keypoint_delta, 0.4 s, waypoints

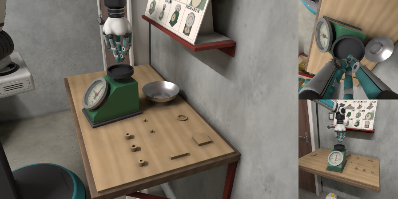R -116 359 952, 0 100 0, 99 0 -14, 0, tips 0 -2 145, 9 -2 151, 6 7 147, -4 7 149, -9 -2 151. Base. Camera 604, -1 50 87, 100 1 0

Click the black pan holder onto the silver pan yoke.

R500500500492500501508500499t500503498i482505490m491488490r510485488l516504492 B500500500
